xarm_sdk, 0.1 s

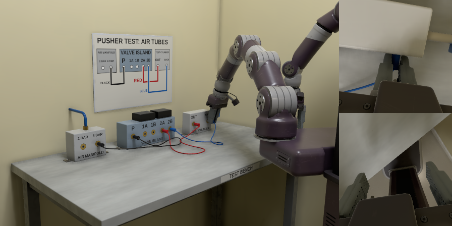R 285 0 94, 0 0 -100, 0 -100 0, 94. L 624 190 58, 27 15 -95, 48 -88 0, 14. Base. Camera -932 766 393, 96 -23 -18, -23 -97 1
right.set_servo_cartesian([285.1, -0.4, 94.1, 180.0, -0.1, 0.0])
right.set_gripper_position(850)
left.set_servo_cartesian([623.6, 190.0, 58.2, -179.9, -17.7, 28.4])
left.set_gripper_position(123)
base.move(0.0, 0.0, 0.0)

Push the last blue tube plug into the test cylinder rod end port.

right.set_servo_cartesian([285.5, -0.2, 94.0, 179.9, 0.1, 0.0])
left.set_servo_cartesian([634.5, 195.7, 59.1, -180.2, -18.9, 28.2])
left.set_gripper_position(0)
